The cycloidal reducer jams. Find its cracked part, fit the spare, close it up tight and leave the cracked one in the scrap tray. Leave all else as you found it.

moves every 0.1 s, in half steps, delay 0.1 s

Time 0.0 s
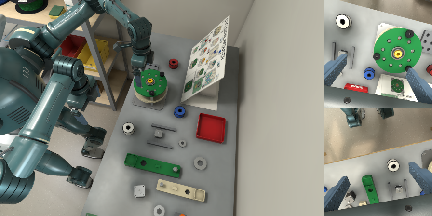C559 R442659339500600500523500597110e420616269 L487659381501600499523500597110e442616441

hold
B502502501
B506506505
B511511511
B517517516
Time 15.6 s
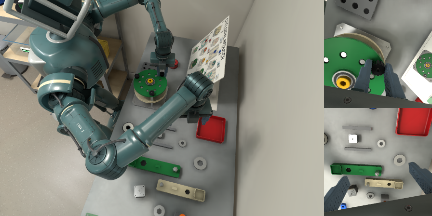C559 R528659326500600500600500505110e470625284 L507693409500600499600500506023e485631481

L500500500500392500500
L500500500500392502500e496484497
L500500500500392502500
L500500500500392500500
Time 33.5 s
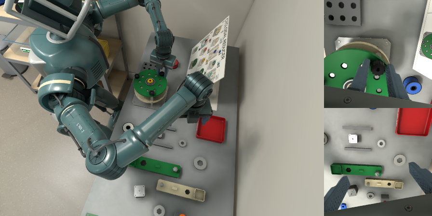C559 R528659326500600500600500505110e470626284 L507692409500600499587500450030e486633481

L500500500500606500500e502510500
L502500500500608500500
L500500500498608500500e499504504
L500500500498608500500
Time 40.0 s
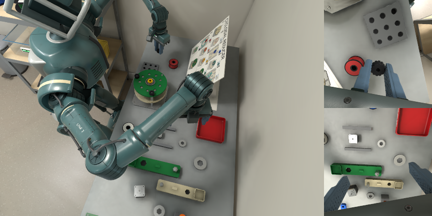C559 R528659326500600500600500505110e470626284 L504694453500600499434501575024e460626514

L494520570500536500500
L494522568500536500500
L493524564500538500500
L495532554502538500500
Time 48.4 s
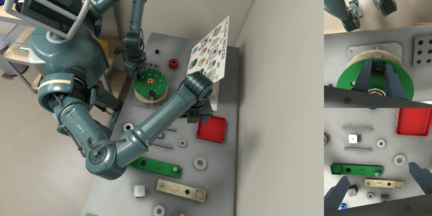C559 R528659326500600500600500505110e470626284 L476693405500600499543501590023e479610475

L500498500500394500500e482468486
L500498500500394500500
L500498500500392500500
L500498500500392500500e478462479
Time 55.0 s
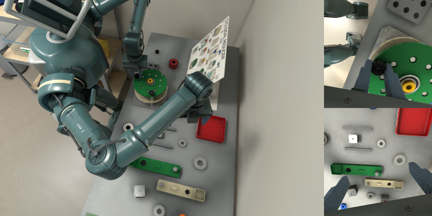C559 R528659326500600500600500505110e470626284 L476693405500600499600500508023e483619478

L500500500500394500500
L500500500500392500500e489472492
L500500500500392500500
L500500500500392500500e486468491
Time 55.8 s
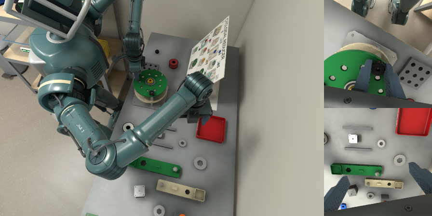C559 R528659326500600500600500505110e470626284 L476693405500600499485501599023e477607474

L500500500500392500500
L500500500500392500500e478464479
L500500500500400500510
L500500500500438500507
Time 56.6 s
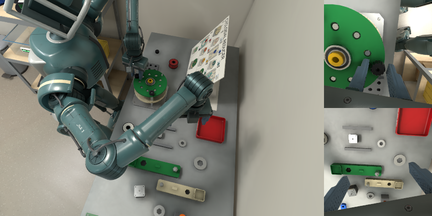C559 R528659326500600500600500505110e470626284 L476693405500600499408500540033e471596469

hold
hold
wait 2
L500500500500546500500
L500500500500592500500
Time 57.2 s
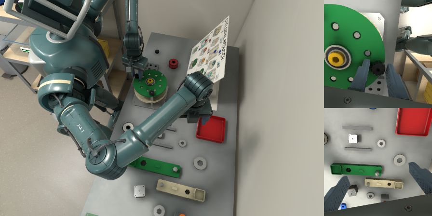C559 R528659326500600500600500505110e470626284 L476693405501600499408501540030e471596468

L500500500500606500500e522534521
L500500500500606500500
L500500500500608500500e517532516
L500500500502608500500
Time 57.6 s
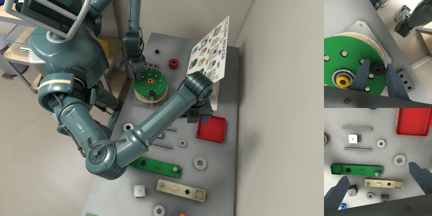C559 R528659326500600500600500505110e470626284 L476693405500600499461501592030e476603473

L500500500502608500500
L502500500500606500500e514530511
L502502500500606500500
L500500500500608500500
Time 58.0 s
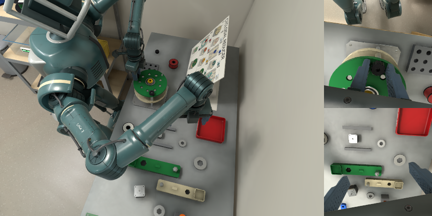C559 R528659326500600500600500505110e470626284 L476693405500600499541501591030e479610476

L500500500500608500500e509524506
L500500500500608500500
L498500500500608498500
L500502500500606498500e507522504
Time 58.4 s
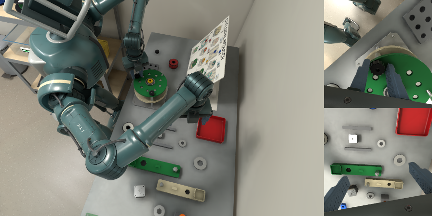C559 R528659326500600500600500505110e470626284 L476692405500600499595500531030e482617478

L500502500502606500500
L500500500502608500500
L500500500500608500500e505518503
L500500500500608500500
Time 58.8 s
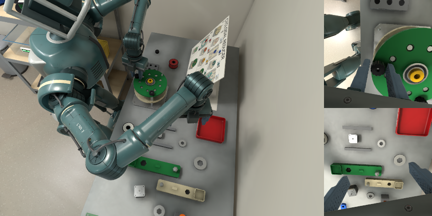C559 R528659326500600500600500505110e470626284 L476693405500600499588499452030e484622479

L500500500500608500500
L500500500500606500500e505518503
L500500500500606500500
L500500500500608500500
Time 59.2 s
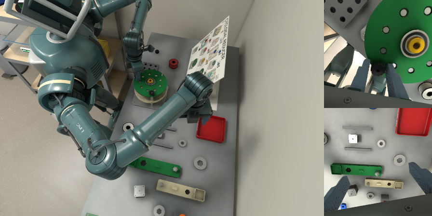C559 R528659326500600500600500505110e470625284 L476693405500600499524499403030e485626480

L500500500500608500500e502514498
L500500500500608500500
L500500500500608500500
L500500500500606500500e504516503
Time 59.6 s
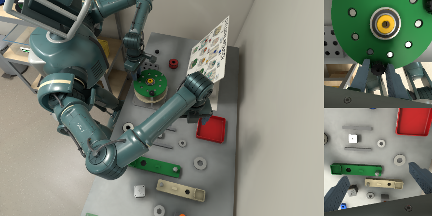C559 R528659326500600500600500505110e470626284 L476693405500600499445499417030e486630480

L500500500500608500500
L500502500500600498500
L500502500500562500500
L500500500500522500500e500498502
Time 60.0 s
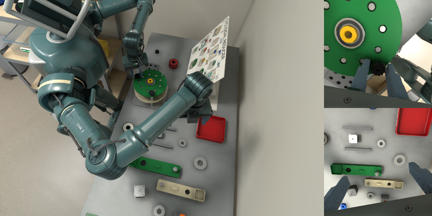C559 R528659326500600500600500505110e470626284 L476693405500600499402500481030e486634480

hold
hold
L500500500500498500489
hold
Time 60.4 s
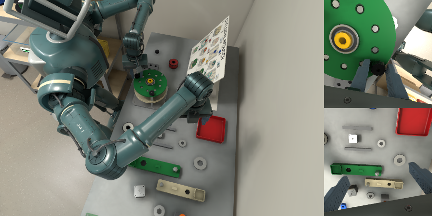C559 R528659326500600500600500505110e470626284 L476693405500600499400500491030e486634480

hold
hold
L500500500500492500500
L500500500500454500494
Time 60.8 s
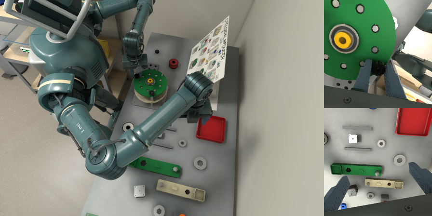C559 R528659326500600500600500505110e470626284 L476693405500600499400500491024e486634480

L500498500500414500500e497484495
L500498498500396500500
L500498498500392500500
L500498500500394500500e496482499
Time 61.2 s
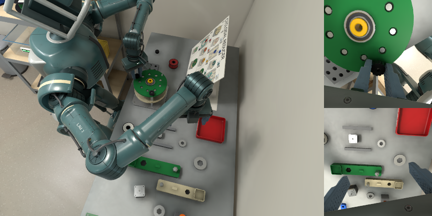C559 R528659326500600500600500505110e470626284 L476693405500600499420500440024e486632480

L502498500500392500500
L502498500498392500500
L502498500498392500500e494478499
L502498500500392500500
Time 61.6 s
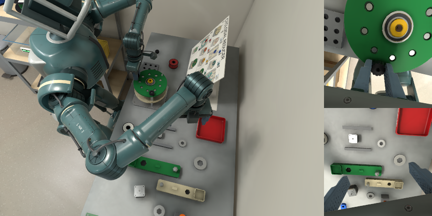C559 R528659326500600500600500505110e470626284 L476693405500600499490499401024e485629480

L502498500500392500500
L502498500500392500500e493476496
L502498500500392500500
L502498500500392500500
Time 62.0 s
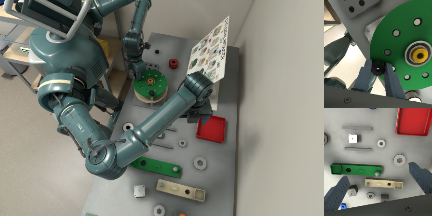C559 R528659326500600500600500505110e470626284 L476693405500600499566499425024e484623479

L502498500500392500500
L500498500500392500500e491472494
L500498500500392500500
L500498500500394500500
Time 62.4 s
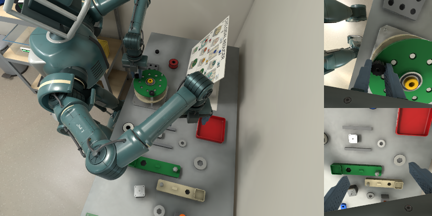C559 R528659326500600500600500505110e470626284 L476693405500600499600500498024e483619478

L500498500500394500500e489474494
L500498500500392500500
L500498500500392500500
L500498500500392500500e487468493
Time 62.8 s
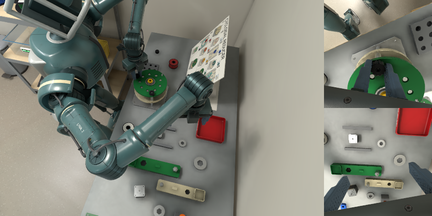C559 R528659326500600500600500505110e470626284 L476693405500600499569501572024e480613477

L500498500500392500500
L500498500500394500500
L500498500500392500500e480464486
L498498500500392500500
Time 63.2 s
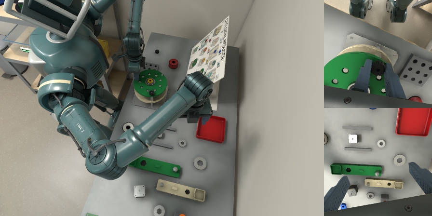C559 R528659326500600500600500505110e470626284 L476693405500600499495501600024e478607475

L498498500500392500500
L498498500500392500500
L498498498500400500510e478464479
L500498498500440500506
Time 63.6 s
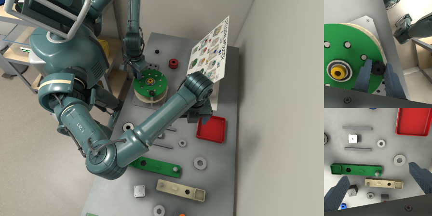C559 R528659326500600500600500505110e470626284 L476693405500600499423500563024e473600471

L500498498500480500500
hold
L500500502
hold
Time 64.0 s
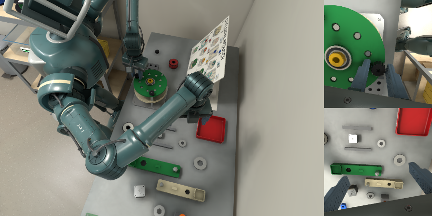C559 R528659326500600500600500505110e470626284 L476692405500600499408500540030e471597469

hold
hold
L500500500500546500500
L500500500500592500500
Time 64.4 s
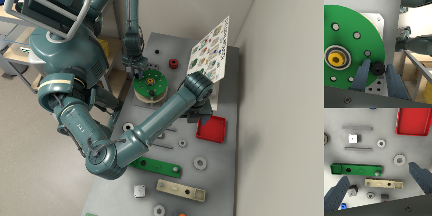C559 R528659326500600500600500505110e470626284 L476692405500600499410500545030e471597469

L502500500500606500500e521532518
L500500500500608498500
L500500500500608498500
L500502500500606500500e516532513
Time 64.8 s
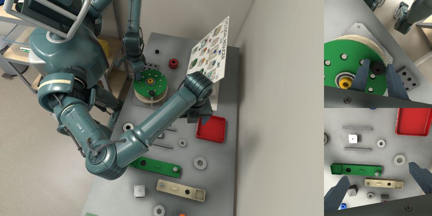C559 R528659326500600500600500505110e470625284 L476692405501600499471501596030e476604473

L500502500500606500500
L500500500502608500500
L500500500502608500500e513526509
L500500500500608500500
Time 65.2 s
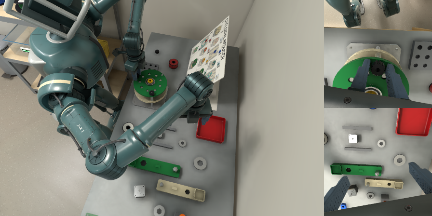C559 R528659326500600500600500505110e470626284 L476692405500600499550501586030e479611476

L500500500500608500500
L500500500500608500500e509524506
L500500500500606500500
L500500500502606498500
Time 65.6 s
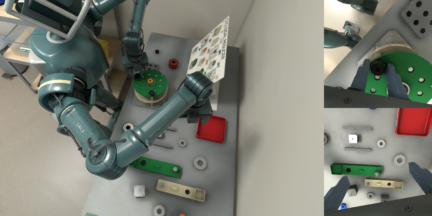C559 R528659326500600500600500505110e470626284 L476692405500600499598500522030e482617478

L500500500500608500500e508520502
L500500500500608500500
L500500500500608500500
L500502500500606500500e505522503
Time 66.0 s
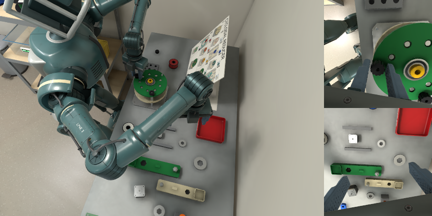C559 R528659326500600500600500505110e470625284 L476692405500600499582499443030e484622479

L500500500500606498500
L500500500500608498500
L500500500502608500500e506518501
L500502500502608500500
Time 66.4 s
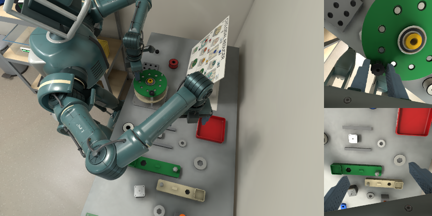C559 R528659326500600500600500505110e470626284 L476692405500600499514499401030e485627480

L500500500500608500500e504516503
L500500500500608500500
L500500500500608500500e502512500
L500500500500608500500
